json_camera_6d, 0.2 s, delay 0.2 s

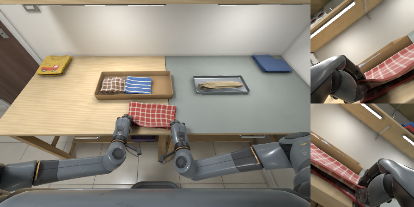R 90 120 685, -6 -4 100, 4 -100 -4, 0, tips 19 41 122, 24 56 124, 6 50 125, -14 42 57. L -134 97 700, 6 -4 100, 4 100 4, 0, tips 17 -45 121, 25 -58 125, 6 -54 123, -14 -42 57. Base. Head 0 54. Camera 652, 0 -58 -81
{"right": {"position": [0.090, 0.120, 0.685], "rotation": [-0.997, -0.039, -0.060, 0.042, -0.998, -0.042], "gripper": 0.000, "thumb": [0.019, 0.041, 0.122], "index": [0.024, 0.056, 0.124], "middle": [0.006, 0.050, 0.125], "ring": [-0.014, 0.042, 0.057]}, "left": {"position": [-0.134, 0.097, 0.700], "rotation": [0.998, -0.039, -0.057, 0.041, 0.998, 0.037], "gripper": 0.000, "thumb": [0.017, -0.045, 0.121], "index": [0.025, -0.058, 0.125], "middle": [0.006, -0.054, 0.123], "ring": [-0.014, -0.042, 0.057]}, "base": [0.000, 0.000, 0.000], "head": [-0.001, 0.949]}

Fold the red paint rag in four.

{"right": {"position": [0.094, 0.118, 0.677], "rotation": [-0.997, -0.039, -0.060, 0.042, -0.998, -0.042], "gripper": 0.028, "thumb": [0.016, 0.024, 0.123], "index": [0.025, 0.069, 0.124], "middle": [0.006, 0.071, 0.124], "ring": [-0.013, 0.041, 0.066]}, "left": {"position": [-0.137, 0.095, 0.692], "rotation": [0.998, -0.039, -0.056, 0.041, 0.998, 0.037], "gripper": 0.027, "thumb": [0.017, -0.023, 0.123], "index": [0.026, -0.068, 0.125], "middle": [0.006, -0.069, 0.124], "ring": [-0.013, -0.041, 0.067]}, "base": [0.000, 0.000, 0.000], "head": [-0.001, 0.949]}
